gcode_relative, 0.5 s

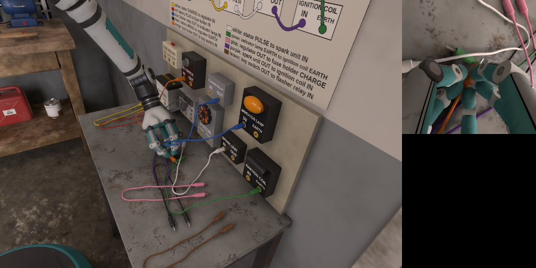R 599 -224 24, -10 -66 -74, -96 26 -10, 16, tips 0 -17 146, 15 -5 146, 9 13 146, -9 12 145, -14 -5 146. Base. Camera 216 -711 553, 59 55 -59, 71 -70 5

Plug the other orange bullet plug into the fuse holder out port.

G91 G1 X0.3 Y-4.0 Z0.5 A0.0 B0.0 C0.0 S25.9
M100 (ring) -2.3 3.9 1.4
M100 (little) -3.1 -1.5 0.6
